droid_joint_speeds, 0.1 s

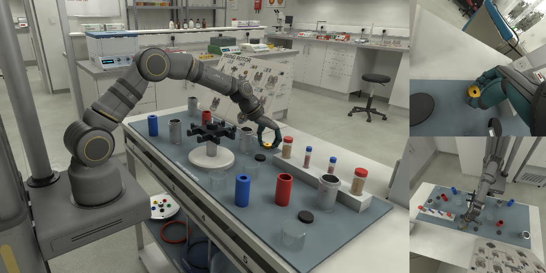R joints -7 40 -16 77 -23 38 58, 627 -99 25, 0 0 -100, 70 -71 0, 26, tips 13 19 104, 18 58 105, 3 59 105. Torso joints 502. Base. Camera -64 -711 462, 51 75 -42, 83 -56 1

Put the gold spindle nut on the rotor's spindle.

[0.00, 0.00, 0.00, 0.00, 0.00, 0.00, 0.00, 0.87, -0.001, -0.011, 0.012, 0.000, 0.000, 0.000, 0.000, 0.000, 0.000, 0.000, 0.000, 0.000, 0.00]
